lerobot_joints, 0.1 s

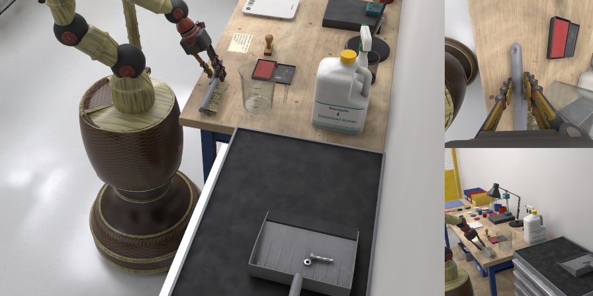R joints -21 -49 34 137 -19 32 123, 341 69 930, 49 0 -87, 87 3 49, 25. Torso joints 50. Camera 828 -1435 2141, -21 67 -71, 96 28 -2
{"j1.pos": -20.9, "j2.pos": -48.7, "j3.pos": 33.9, "j4.pos": 136.6, "j5.pos": -18.9, "j6.pos": 32.0, "j7.pos": 122.8, "grip.pos": 19, "t1.pos": 50.0}

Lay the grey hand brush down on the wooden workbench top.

{"j1.pos": -20.7, "j2.pos": -48.5, "j3.pos": 33.6, "j4.pos": 136.6, "j5.pos": -18.2, "j6.pos": 32.1, "j7.pos": 122.0, "grip.pos": 40, "t1.pos": 50.0}
